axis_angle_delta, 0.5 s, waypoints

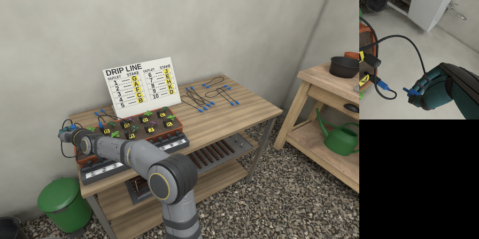R 651 216 1045, 95 -14 -28, 14 99 0, 8, tips 12 28 105, 17 48 105, 4 49 105. Base. Camera -25 64 1544, 71 -32 -63, -41 -91 0

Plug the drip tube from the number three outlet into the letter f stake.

position: -1.0 0.3 -1.8; rotation: 0.02 0.95 0.32 0.1; gripper: 0.0; thumb: 0.2 1.6 -0.6; index: 0.0 -1.1 -0.4; middle: 0.0 -0.6 -0.2
base: 0.0 0.0 0.0
